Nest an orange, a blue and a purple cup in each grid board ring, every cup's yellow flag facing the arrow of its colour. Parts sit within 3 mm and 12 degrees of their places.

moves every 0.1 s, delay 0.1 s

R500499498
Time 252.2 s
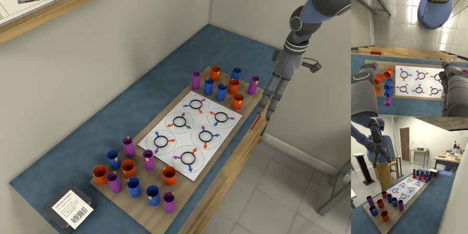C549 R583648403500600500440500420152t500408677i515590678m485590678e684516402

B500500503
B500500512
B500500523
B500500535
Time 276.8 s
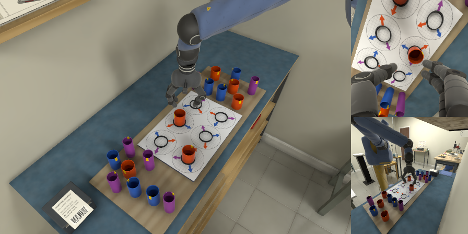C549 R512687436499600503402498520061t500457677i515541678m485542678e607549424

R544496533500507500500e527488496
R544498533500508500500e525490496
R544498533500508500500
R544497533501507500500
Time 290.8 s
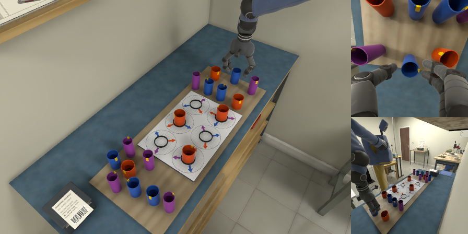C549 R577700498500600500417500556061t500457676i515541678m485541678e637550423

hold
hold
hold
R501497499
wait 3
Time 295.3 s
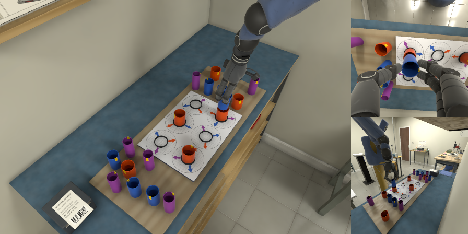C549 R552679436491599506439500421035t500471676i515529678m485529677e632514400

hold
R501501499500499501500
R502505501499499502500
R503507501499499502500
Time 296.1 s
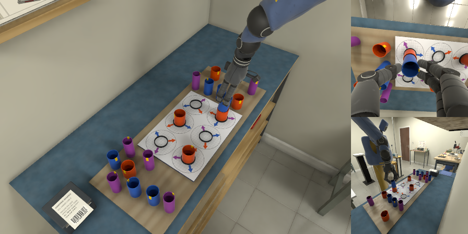C549 R553682436489599505440498420035t500471676i515529678m485529677e634516402

R499503500497500497500
R496507502496500495500
R495512503496500494500
R495517502497500495500
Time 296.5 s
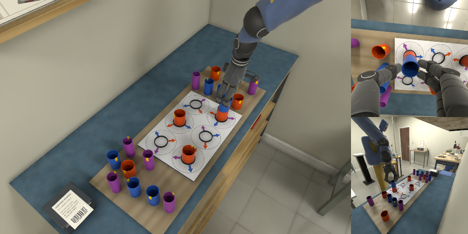C549 R553684436493600501440497420035t500471676i515529678m485529677e630518404

R498523500
R500522498
R502516498
R502507499
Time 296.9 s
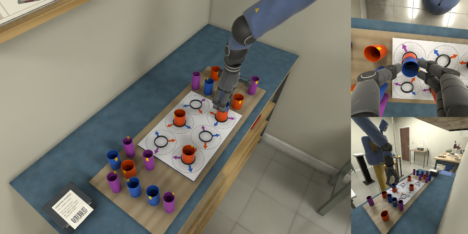C549 R551694437498600498440497420035t500471676i515529678m485529677e623524409

R501501499
hold
hold
hold
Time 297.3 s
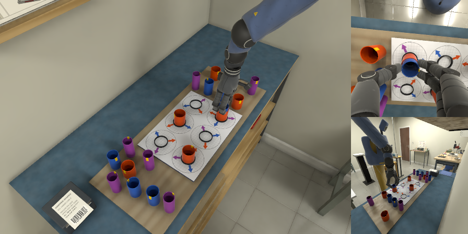C549 R551696437498600499440497420035t500471676i515529678m485529678e623526411

hold
Rt500505499i500495499m500496499
Rt500502500i500498500m500499500
Rt500499500i500501500m500501500
Rt500498500i500502500m500502500
Rt500497500i500504500m500503500
Rt500496500i500504500m500504500
R501499499t500492500i500507500m500508500
Rm500506500
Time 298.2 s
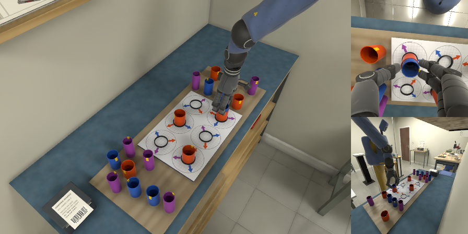C549 R551696437498600499440497420044t500466676i515533678m485533678e623526411

hold
Ri500502500
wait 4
R502498499
hold
hold
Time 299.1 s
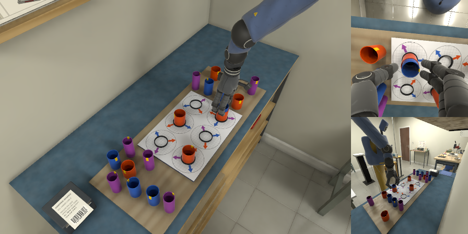C549 R552696437498600499440497420055t500460676i515538678m485538678e623526411

hold
R501490499
R502481500
R504471502
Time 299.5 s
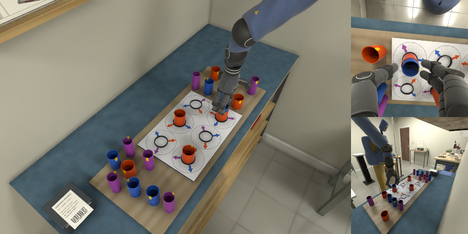C549 R552695437498600499440497420055t500460676i515538678m485538678e623525410

R508467506500501500500e507483486
R520474519500505500500
R532485531499509499500
R538495537499512500500
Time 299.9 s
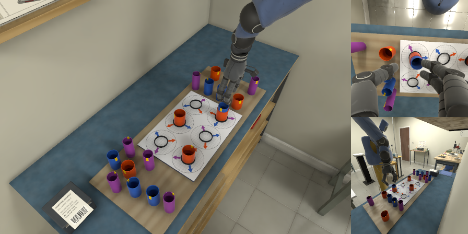C549 R558683442498600499436498423055t500460676i515538678m485538678e628517403

R539501539500515500500
R540502538500516499500
R539501536500516499500
R538501536501516499500
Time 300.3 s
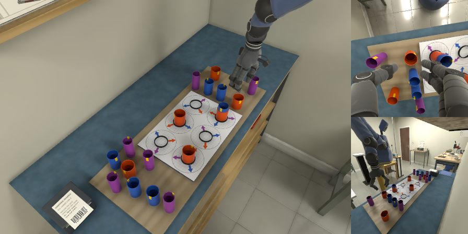C549 R576683459498600498421497439055t500460676i515538678m485538678e637519403

R537501536501516499500
R532502531501516498500
R526503525502516498500
R517506516502514498500
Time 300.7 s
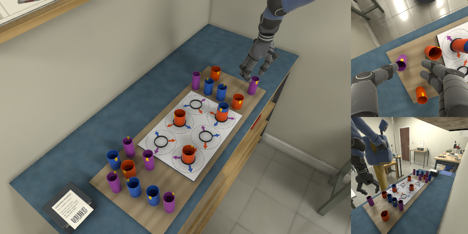C549 R591685473499600498408498460055t500460676i515538678m485538678e643522405

R510507509501511499500
R504504504
hold
hold
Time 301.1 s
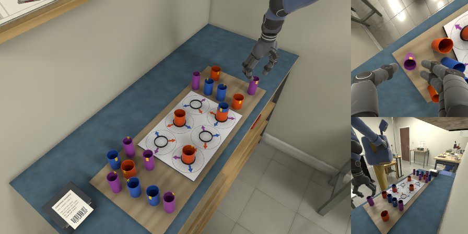C549 R595688477500600499404499472055t500460676i515538678m485538678e646526407

hold
hold
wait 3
R499499499
hold
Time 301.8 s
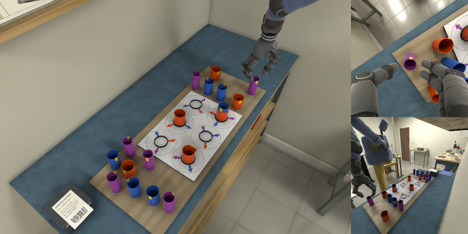C549 R595688477500600500404500472055t500460676i515538678m485538678e645526407

R500498499
hold
R500502499
R500509499e491510508
R501512499e491512510
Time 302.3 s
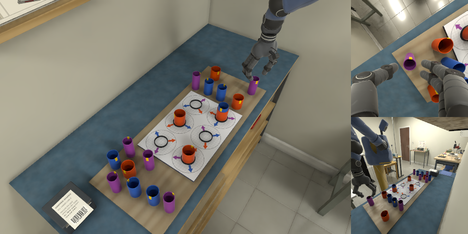C549 R595688477500600500404500472055t500460676i515538678m485538678e645526408

R501512499
R500509499501501500500
R500508499
R500505499500500500500
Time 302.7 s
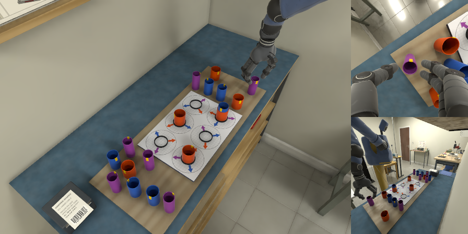C549 R595694478500600500404500473055t500460676i515538678m485538678e644529410

hold
hold
hold
Rt500508500i500492500m500492500
Rt500512500i500488500m500488500
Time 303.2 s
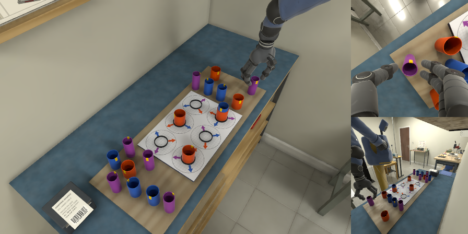C549 R595695478500600500404500473055t500461676i515538678m485538678e643530411

Rt500512500i500488500m500488500
Ri500493500m500493500
Rt500503499i500497499m500498499
Rt500505498i500496499m500496499
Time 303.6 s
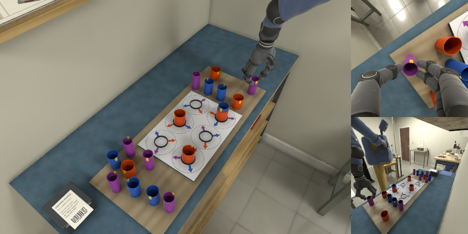C549 R595695478500600500404500473032t500472677i515527678m485527678e643530411

Rt500508497i500494498m500494498
hold
R500495498500497500500i500494498
R500489498500493500500
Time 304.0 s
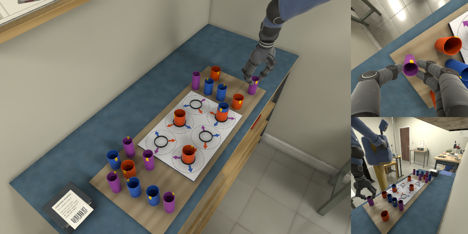C549 R595695478500600500404500472030t500474675i515526678m485526677e643530411

R498482497500489500500
R495476494500485500500
R491472488500483500500
R485470483500483500500
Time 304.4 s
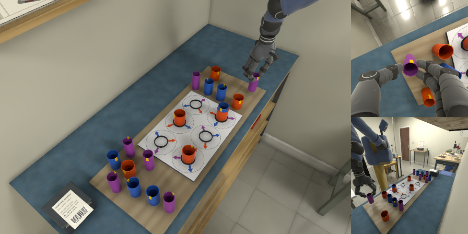C549 R593687476500600500411500454029t500474675i515526677m485526677e642525407

R481473478500483500500
R477478475500483500500
R475483473499483500500
R474486472499483500500
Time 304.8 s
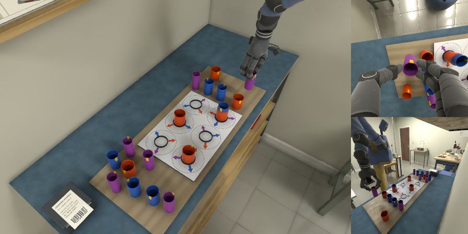C549 R584677467500600501426501433029t500474675i515526677m485526677e638515400

R474489471499483501500
R474491470500483502500
R474491471500483503500e490494495
R474491471500483503500e491494495
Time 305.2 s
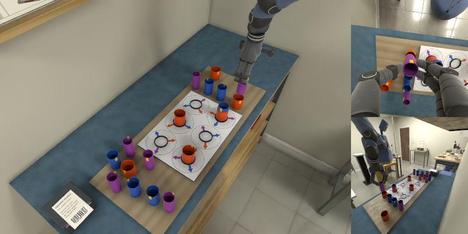C549 R572673455499600501446500416029t500474675i515526677m485526677e633510396

R474492470500483503500e493496496
R474492470500483504500e498499499
R477493474500483504500e509507506
R481495478501483504500e517514513
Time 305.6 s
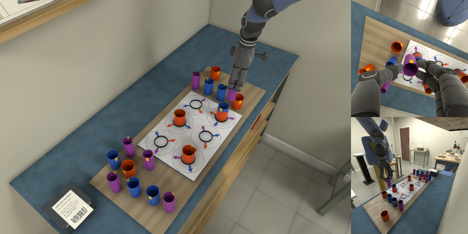C549 R559669443494600501470499405029t500474675i515526677m485526677e631506392

R486498483501484503500e518518517
R492502488501487503500e512517515
R495503493500491502500e504512510
R499500497500496501500e499506506
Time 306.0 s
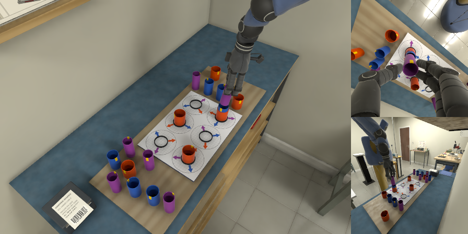C549 R553670436489599501491500400029t500474675i515526677m485526677e638511396

R500498498e498504504
Re498504504
hold
hold
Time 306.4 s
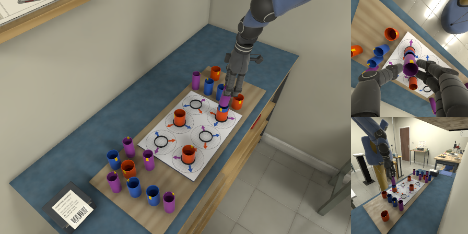C549 R553670436489599500493500400029t500474675i515526677m485526677e639511396

hold
R502499499
hold
R502498499
hold
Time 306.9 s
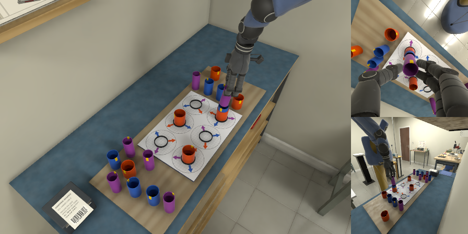C549 R553670436489599500493500400029t500474675i515526677m485526677e639511396

hold
R501503500499499501500
R502507501498499502500
R503506501498500502500
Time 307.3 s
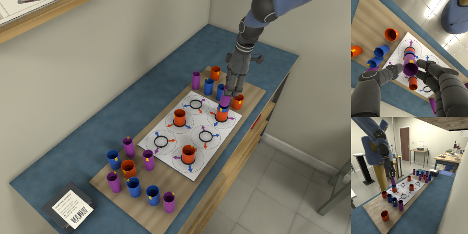C549 R553671436488599500494499400029t500474675i515526677m485526677e640512397

R503503500
R503501499
R503500498
R500501499500500497500
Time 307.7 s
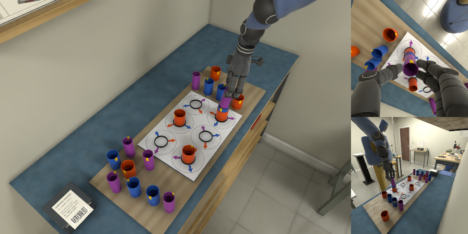C549 R554674437486599498494497400029t500474675i515526677m485526677e641514398

R496504499500500494500
R492510499500500493500
R492515499500500493500
R496520499
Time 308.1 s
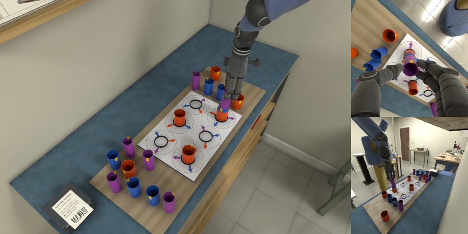C549 R553676437493600498494497400029t500474675i515526677m485526677e633515401

R499523499
R502523499500500500500
R502520499
R501515498
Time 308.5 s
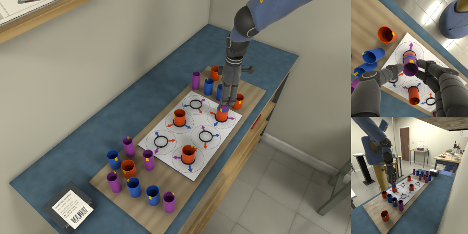C549 R552686437497600497493497400029t500474675i515526677m485526677e627521406

R501509499
R501503499
hold
hold
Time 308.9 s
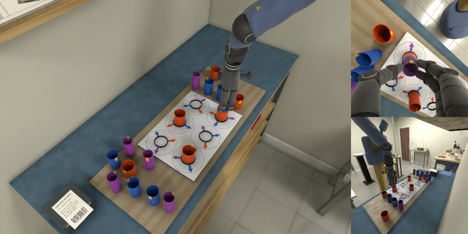C549 R551691437497600497494497400029t500474675i515526677m485526677e625524409

Rt500505499i500496499m500496499
Rt500502500i500499500m500499500
Rt500499500i500501500m500501500
Rt500498500i500502500m500502500
Rt500497500i500503500m500503500
Rt500496500i500504500m500504500
Rt500487500i500512500m500513500
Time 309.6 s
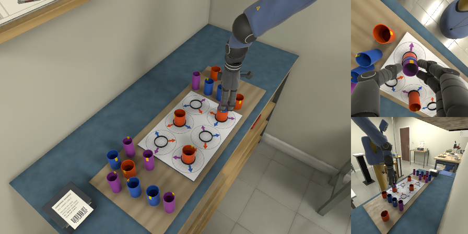C549 R551692437497600497494497400035t500471676i515528678m485528677e625524409

Ri500512500
Rt500490500m500510500
hold
Rt500498501
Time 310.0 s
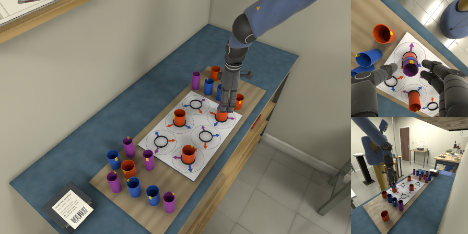C549 R551692437497600497494497400059t500458676i515540678m485540678e625524409

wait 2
R501491499
R502481500
R505472502
R509468507
